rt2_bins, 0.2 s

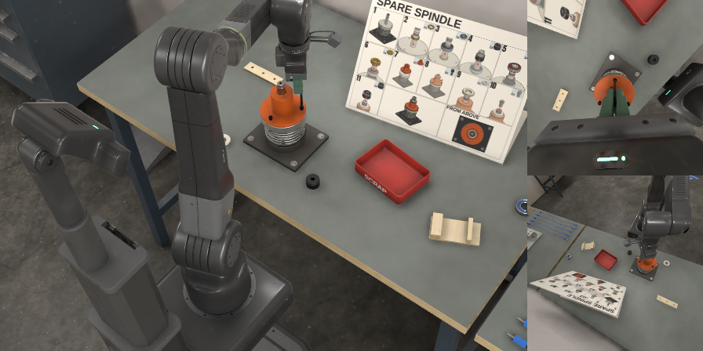R 484 92 196, 0 -1 -100, -80 -61 0, 4. Base. Camera -405 -671 1349, 43 45 -78, 64 -77 -9

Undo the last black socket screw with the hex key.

0 127 127 128 127 127 191 255 128 128 128
